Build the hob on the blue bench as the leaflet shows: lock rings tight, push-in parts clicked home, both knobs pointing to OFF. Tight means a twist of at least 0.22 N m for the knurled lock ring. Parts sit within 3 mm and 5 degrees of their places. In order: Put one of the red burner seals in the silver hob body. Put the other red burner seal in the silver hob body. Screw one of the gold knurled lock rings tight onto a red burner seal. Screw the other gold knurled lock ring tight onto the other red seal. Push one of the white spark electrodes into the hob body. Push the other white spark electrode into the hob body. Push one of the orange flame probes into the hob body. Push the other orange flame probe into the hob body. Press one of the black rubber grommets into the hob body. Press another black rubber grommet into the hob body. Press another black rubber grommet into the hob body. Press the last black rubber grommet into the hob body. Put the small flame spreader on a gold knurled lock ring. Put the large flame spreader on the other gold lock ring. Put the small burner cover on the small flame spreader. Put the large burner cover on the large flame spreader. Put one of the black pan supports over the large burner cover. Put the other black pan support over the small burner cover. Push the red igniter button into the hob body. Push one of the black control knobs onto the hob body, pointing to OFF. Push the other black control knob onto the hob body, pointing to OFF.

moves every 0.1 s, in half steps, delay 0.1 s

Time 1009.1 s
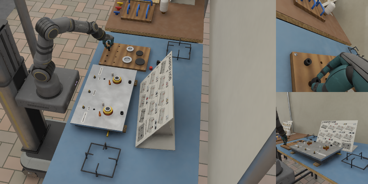C549 R461800600500600500586500550005t513526604i513550605m506538553e396716530

R501486498
R501470496
R502446481500504500500
R500434462500506500500
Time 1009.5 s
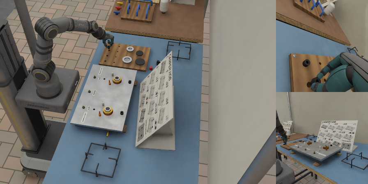C549 R461796599500600500587500550005t513526604i513550605m506538553e393715530

R500434433500510500500
R498442411500512500500
R500446396500514500500
R501448392502514501500
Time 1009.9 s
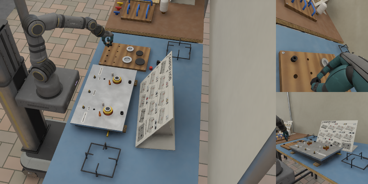C549 R461786587500600500590500544005t513527604i513550605m506538553e373714534

R500456386502516501500
R496466385500516503500
R491480384499518502500
R487494383499520502500
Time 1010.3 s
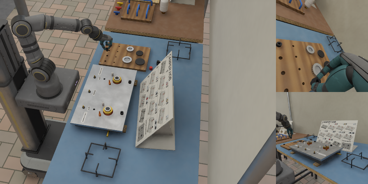C549 R460778567500600501593500536005t513527604i513550605m506538553e362716533

R485502382499522502500
R485504382499522502500
R487504381499520502500
R487504381499520502500
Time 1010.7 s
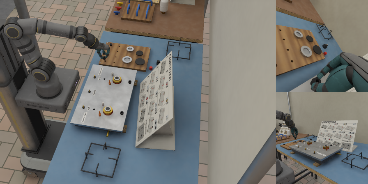C549 R457778546500600501597499523005t513527604i513550605m506538553e355719533

R485502379499520502500
R485502379497522503500
R485504379497522503500
R487506381499522502500
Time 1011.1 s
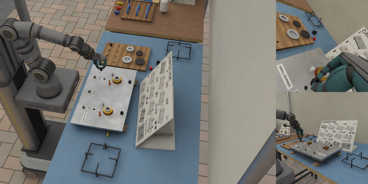C549 R454778522500600501600500509005t513527604i513550605m506538553e353720533

R487504381499522502500
R487502381499520502500
R490502380499520502500
R491502382499520502500
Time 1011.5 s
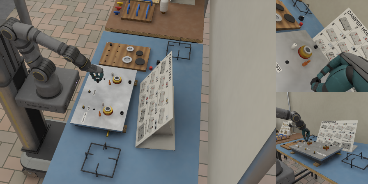C549 R452778503500600501600500498005t513527604i513550605m506538553e356718532

R491510382499520502500
R490520386499518502500
R491538400499514502500
R493548420499510502500
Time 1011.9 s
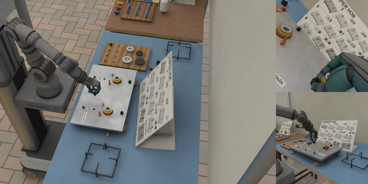C549 R450781480500600501599500485005t513527604i513550605m506538553e364715528

R495550452
R499542479497504500500
R501526496
hold
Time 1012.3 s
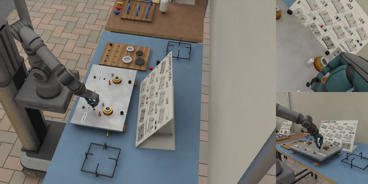C549 R449789474500600501598501482005t513527604i513550605m506538553e369714525

R501502498500500500500
hold
hold
hold
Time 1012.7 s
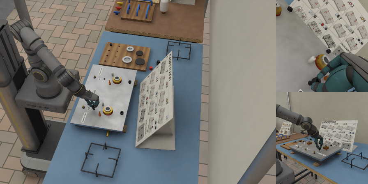C549 R449790474500600501598501482005t513527604i513550605m506538553e369714525

hold
R502500501
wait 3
R503502500
hold
R503504500500500497500
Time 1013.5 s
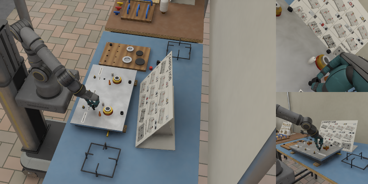C549 R449790474500600500598501482005t513527604i513550605m506538553e369714525

R503506500
R502506501
R502506501
R502504501
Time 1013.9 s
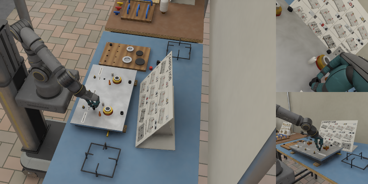C549 R449791474501600500598499482005t513527604i513550605m506538553e369714524

R501504498
R501504498
R501504498
R501504498
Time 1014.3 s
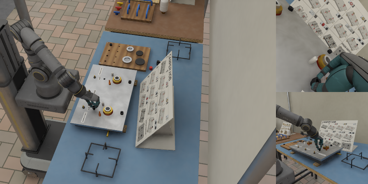C549 R450792474501600500598499482005t513527604i513550605m506538553e369714524

R501504498
R501506498
R500506500
hold
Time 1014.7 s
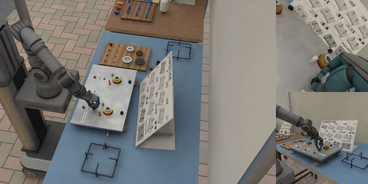C549 R450792474501600500598499482005t513527604i513550605m506538553e370714524

R500502500
hold
hold
R503502500t502514495i502487496
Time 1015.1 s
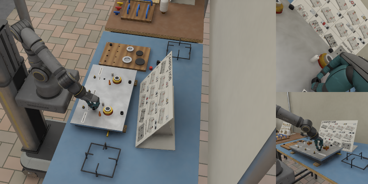C549 R449793474501600500598499482005t513527604i513550605m506538553e370714524

R503506500t502515494i502487495
R501510498t502516495i502486495
R501510498t502515495i503485495
R501512498
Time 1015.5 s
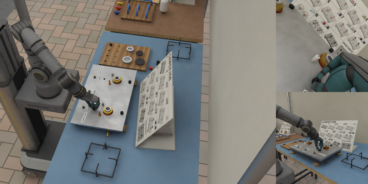C549 R449794474501600500598499482004t513527604i514550605m506538553e370714524

hold
R502510501
hold
hold
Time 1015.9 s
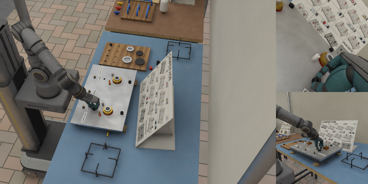C549 R449794474501600500598499482004t514527604i516550606m506538553e370714523

hold
hold
hold
hold
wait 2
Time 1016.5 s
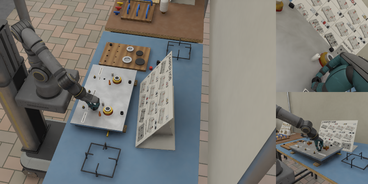C549 R449794474501600500598499482004t514527604i516550606m506538553e370714523

hold
R502504501
R502502501
R502500501
R502498501
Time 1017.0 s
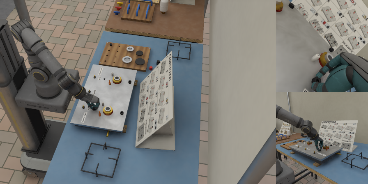C549 R449794474501600500598499482004t514527604i516550606m506538553e370714524

R502496501t503516495i500485494
hold
hold
hold
hold
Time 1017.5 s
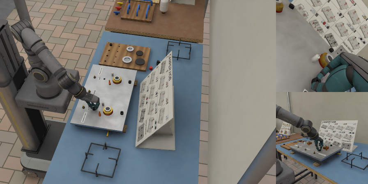C549 R449794474501600500598499482004t513527604i513550605m506538552e370714524

hold
hold
R500498500
R500496500
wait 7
Rt501508498i501492498
Rt500501500i500499500
Rt500499500i500501500
Rt500498500i500501500
Ri500501499
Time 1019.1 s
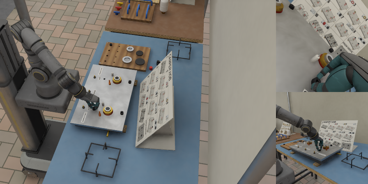C549 R449793474501600500598499482007t513525605i513553606m506538552e370714524

Rt501497500i500502500
Rt500494500i500508499m500499504
hold
R501498498i500505500m500499506
R501484498m500500506
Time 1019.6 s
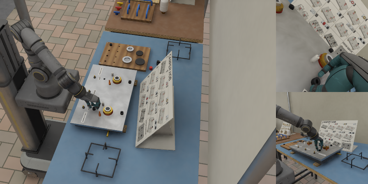C549 R449793474501600500598499482015t513520605i513559605m506537556e370714524

R502464501499500502500
R501438506i500499500m500500503
R500426516499498502500
R502436545500492503500
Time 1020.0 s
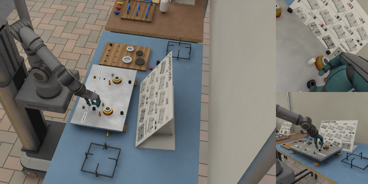C549 R449786475500600500598499482016t513519605i513560606m506537561e366715526

R503460578502486501500
R507482602502482501500
R511494613500482500500
R513500617500480500500
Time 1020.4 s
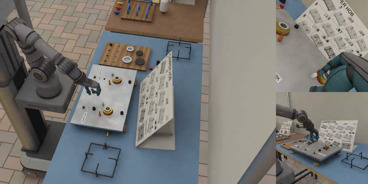C549 R450778489500600500600500491016t513519605i513560605m506536562e358717531

R515502618500480500500
R513504619502480501500
R513504619502480501500
R515502618503480500500
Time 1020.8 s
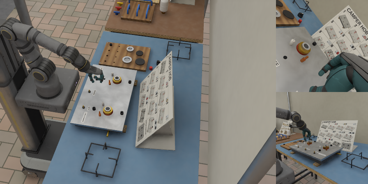C549 R452779511499600499600501503016t513519605i513560605m506536562e353720533

R517502615503478500500
R517504612503478500500
R517506612503478500500
R517504612503480500500
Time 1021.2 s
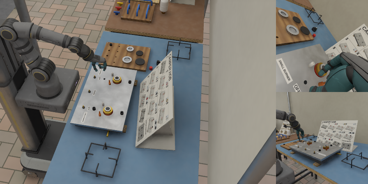C549 R455780535499600499598501518016t513519605i513560605m506536562e353719532

R518504613503480500500
R518502613500480500500
R519502616500478500500
R517502618503478500500
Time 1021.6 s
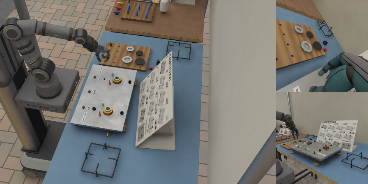C549 R458780553499600498596501528016t513519605i513560605m506536562e359717532

R516506619503480500500
R513508619503480500500
R512512618503480500500t500499500i500501500
R510520611503480500500
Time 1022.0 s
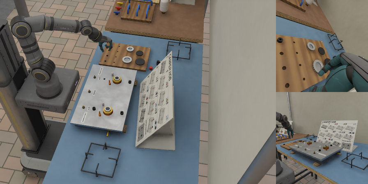C549 R460781575499600498591501541016t513519605i513560605m506536562e370715532

R509530609501482498500
R511536607500484500500
R512538608503484500500t500499500
R512540608506484499500
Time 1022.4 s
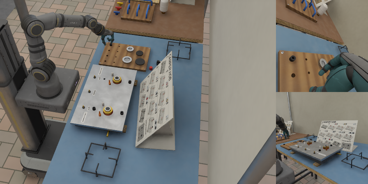C549 R461787596499600497586502550017t513518605i513560606m506536562e389714531

R508550597504486498500
R505570566503490500500
R505582532
R504572508
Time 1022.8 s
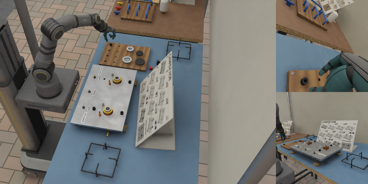C549 R463797612499600499582501557018t513518605i513560606m506536562e406719534

R504550498
R503524497
hold
Ri500501500
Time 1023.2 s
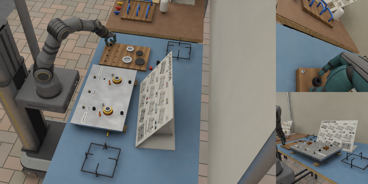C549 R463805612500600500582500557018t513518605i513560605m506536562e408721536

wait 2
R501500496
R501498496t500501500
R501496496t500507499i500494499
Rt501513497i501488497m500500498
R503496497t501516496i502484496m500500497
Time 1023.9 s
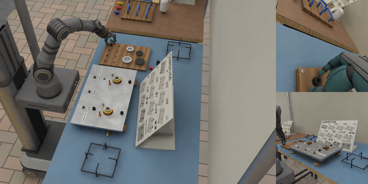C549 R463805612499600500582501557013t513521604i513558605m506536562e407721536

Rt500496501i500504501m500500501
R501498498t499492502i499508502
Rt499491502i498508502
Rt500496501i499503501
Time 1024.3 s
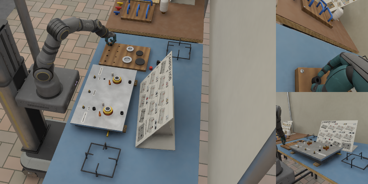C549 R463805612499600500582501557015t512520605i513559606m506536562e408721536

Rt500499500
Ri500499500
hold
hold
R500498497
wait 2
Rt500501500i500498500
R501498498t500503500i500494500
Rt500506500i500492500
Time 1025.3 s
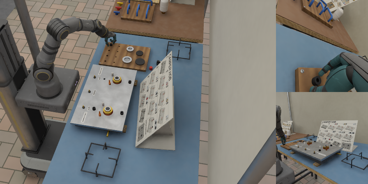C549 R463805612499600500582501557014t513520605i512558606m506536562e407721535

Ri501492500
R501498498t500505500i501492500
Rt500505500i501492500
Rt500503499i501494498
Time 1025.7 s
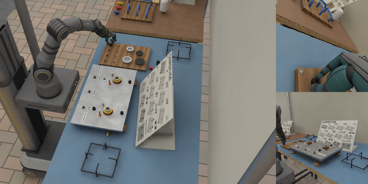C549 R463805612499600500582501557007t513524605i513551607m506536562e408721535

Rt501508497i502490496m500500498
Rt501513496i502487494m500500497
Rt501514496
Rt501509497i501492497m500500497
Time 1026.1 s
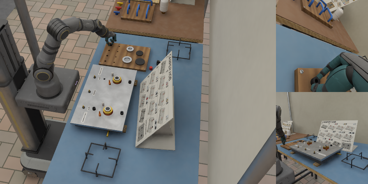C549 R463805612499600500582501557005t512525604i513549605m506537560e408721535

Rt501506499i501495499
Rm500500497
Rt501505499i501494498
Rm500500498
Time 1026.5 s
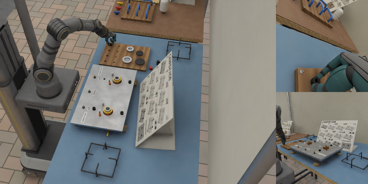C549 R463805612499600500582501557005t512525605i513550606m506537557e408721535

hold
hold
R500496497
R500494497
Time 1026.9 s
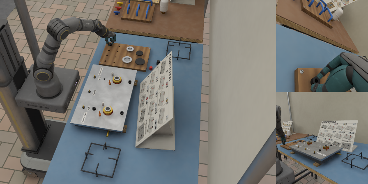C549 R463805612499600500582501557006t513525605i513549605m506537556e407721535

R500490497
R501486498
R501480498
R501478498
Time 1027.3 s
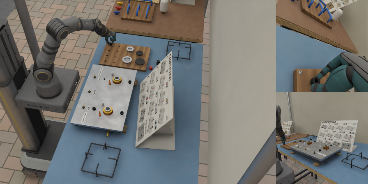C549 R463802612499600500582501557006t513525605i513549605m506537556e407720535

R501484498
hold
R500496497
hold
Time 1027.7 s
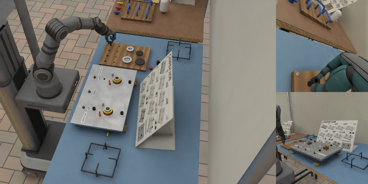C549 R463800612499600500582501557006t513525605i513549605m506537556e406720534

hold
R501486498
R501472496
R500450482500504500500t502506498
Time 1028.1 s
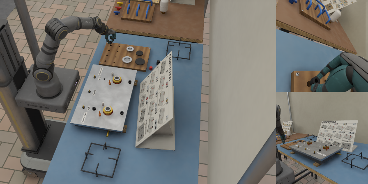C549 R463798612500600500582501557006t513525605i513549605m506537556e405719534

R497436459500508500500
R493436427500516500500
R490448401500522500500t501507498
R492460387499526502500t500508498i501493498m500501499
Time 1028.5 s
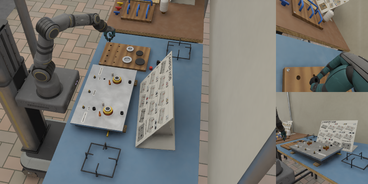C549 R462788601500600500586500550005t514525604i513549605m506537556e391715531

R496462385499526502500t500509498i501492498m500501498
R499462385500526500500t500510497i501491497
R497464384500528500500t500511497i502489496m500500498
R497474384500532500500t500511497i502488496
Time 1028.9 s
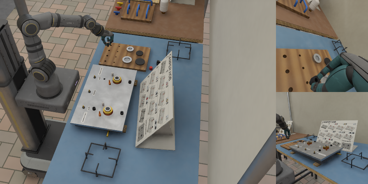C549 R461781580500600500594500535005t514526604i513549606m506538554e370715534

R498486382500536500500i502488496
R498496382499538502500
R497500381499538502500
R495498382499538502500
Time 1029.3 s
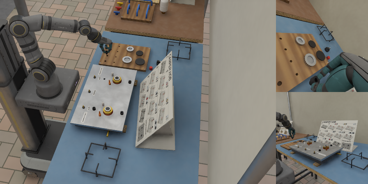C549 R460779557500600501599500510004t513526604i513549606m506538553e360717535

R494498381500538500500e469514522
R495502380500536500500
R497512381499532502500
R500530399499524502500
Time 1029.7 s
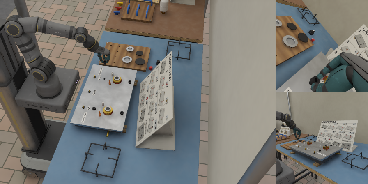C549 R459780538500600501600500491004t513526604i513549606m506538553e356719538

R501544423497518500500
R498548455
R498544480
R499528494t500508498i501493498
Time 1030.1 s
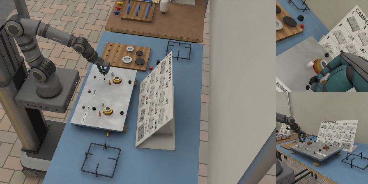C549 R459788528500600500599500483004t513526604i513549605m506538553e358718538

Rt501505499i501496499
Rm500500501
Ri501495498m500500502
Rt500505499
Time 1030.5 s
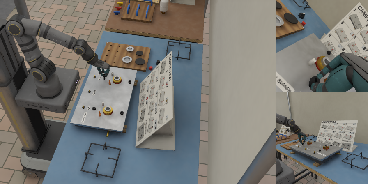C549 R459789528500600500599500483005t514526604i514549606m506537554e359718538

hold
hold
hold
R499502494503500497500
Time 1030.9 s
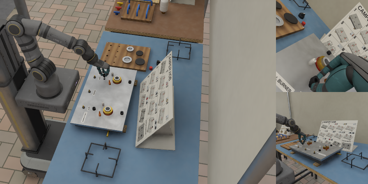C549 R459789528500600500599500483005t513525604i513549605m506538555e359718538

R499506489502500494500
R499508489502500494500
R500508490501500496500
R499506494
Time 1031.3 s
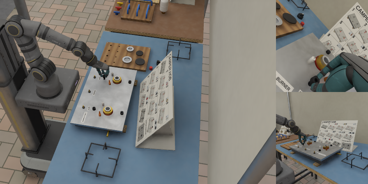C549 R459791527503600501599497483005t513525604i513549605m506538555e358718537

R501506496
R500506497
R501506498
R501506498
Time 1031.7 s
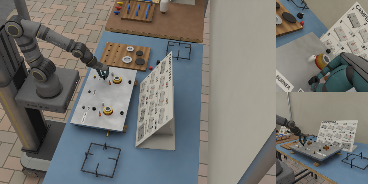C549 R459792526504600501598497483005t513525604i513549605m506538555e358718537

R501506498
R501506496
R500506497
R501506498
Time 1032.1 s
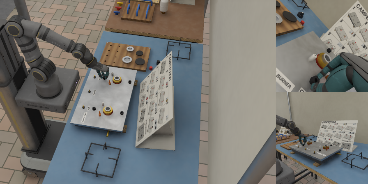C549 R459793526504600501598497483005t513526604i513549605m506538555e359718537

R501506498
hold
hold
hold
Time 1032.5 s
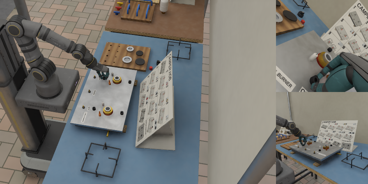C549 R459794526504600501598497483005t513526604i513549605m506538555e359718537

Rt500503499i500497499
Rt500501500i500499500
Rt500499500i500501500
Rt500498500i500501500
Rt500497500i500502500
